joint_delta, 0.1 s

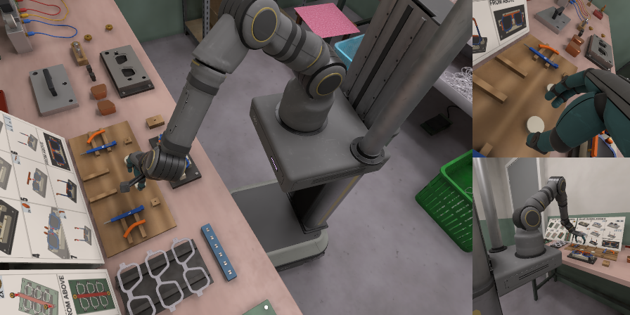R joints -3 44 21 100 108 -58 -26, 528 50 877, 24 4 -97, 18 -98 1, 47, tips 12 12 105, 20 72 106, 5 70 106. Torso joints 588. Base. Camera 461 498 1580, -23 -52 -82, -95 29 9

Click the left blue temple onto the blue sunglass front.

R440654527195580330286479t500512500i500489500m500488500 B500500500
